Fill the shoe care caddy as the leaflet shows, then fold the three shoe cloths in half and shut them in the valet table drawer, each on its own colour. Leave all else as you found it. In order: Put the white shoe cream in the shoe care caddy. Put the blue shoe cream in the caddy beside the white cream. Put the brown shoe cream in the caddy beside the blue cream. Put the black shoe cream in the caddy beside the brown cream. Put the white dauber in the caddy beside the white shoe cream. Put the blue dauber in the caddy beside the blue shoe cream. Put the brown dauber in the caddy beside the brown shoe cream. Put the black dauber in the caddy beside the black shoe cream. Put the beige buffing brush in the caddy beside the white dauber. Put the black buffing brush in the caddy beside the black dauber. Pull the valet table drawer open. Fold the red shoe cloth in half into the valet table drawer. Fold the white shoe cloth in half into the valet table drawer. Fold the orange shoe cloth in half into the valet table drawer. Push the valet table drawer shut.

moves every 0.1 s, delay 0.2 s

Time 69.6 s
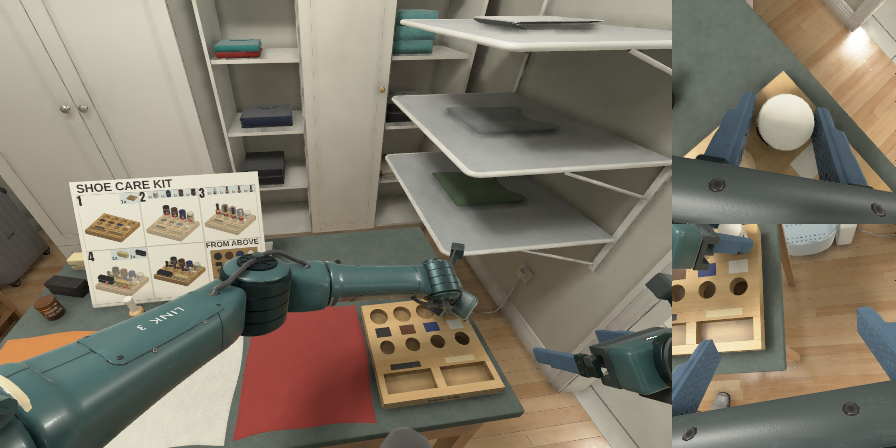C538 R590604313484579559597500526110e633542216 L564636357542581542570501428049e472570311 E512538

hold
L499491499
L497482497
L495475496
L491472497499499500504
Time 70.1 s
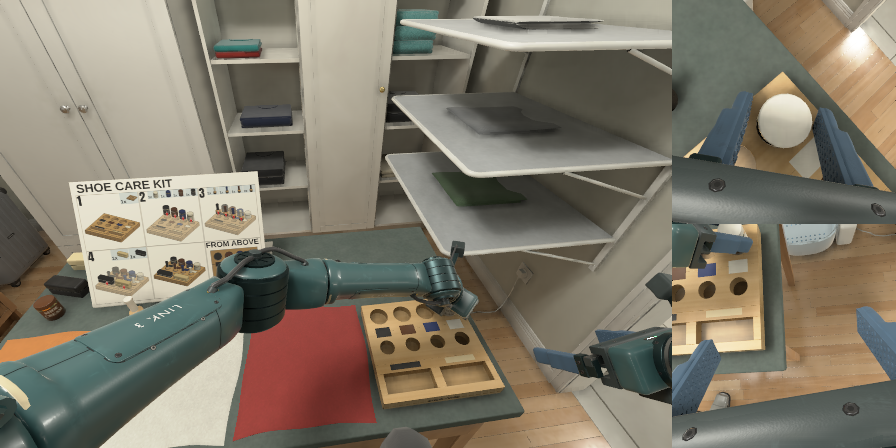C538 R590604313484579559597500526110e633542216 L563633356542581542570501428050e471570312 E512538

L480477499498497500500
L468485501498494501500e469497510
L459492503498491502500
L453496504497490502500
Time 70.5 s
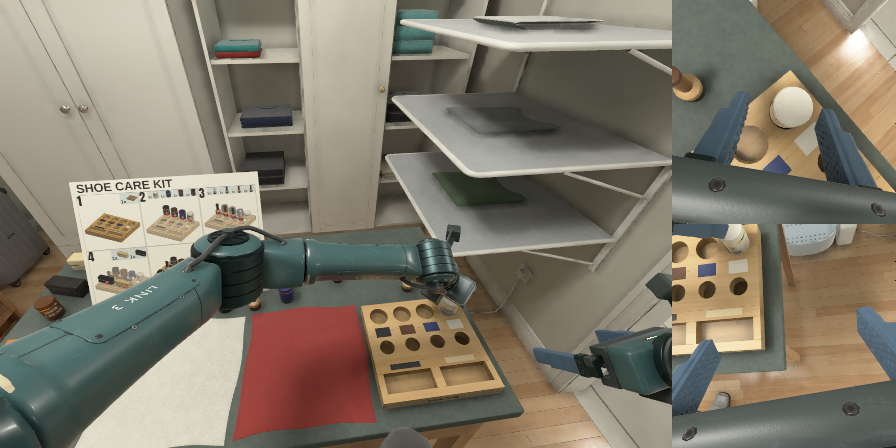C538 R590604313484579559597500526110e632542216 L557623355540581542572500431054e463565317 E512538

L450498505497490501500
L449498506497490501500
L450499506497490502504
L451498507497490502503
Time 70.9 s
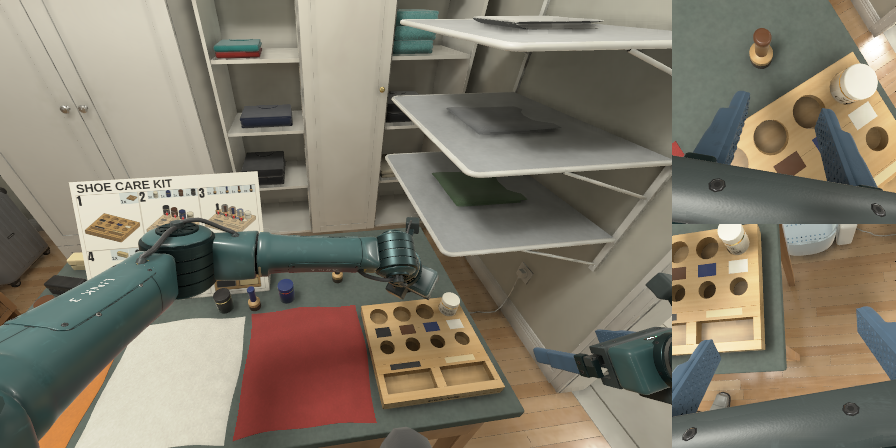C538 R590604313484579559597500526110e633542216 L536620357532584544582499442054e447564320 E512538

L450498506497489502500
L449498506497489502500
L451498505497490502500
L450499505497490502500
